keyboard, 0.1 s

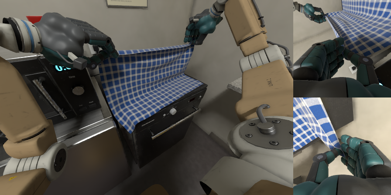R 307 128 758, -13 76 64, -17 -66 74, 0, tips 0 -12 180, 43 7 184, 14 7 184, -14 7 184, -43 7 184. L -155 99 394, 48 33 81, -43 89 -11, 0, tips 0 16 180, 43 -4 183, 14 -4 183, -14 -4 183, -43 -4 183. Head -31 39. Camera 389, 0 64 77, 100 0 0

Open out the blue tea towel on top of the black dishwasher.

R> f8 k1 q1 L> f10 s1 j1
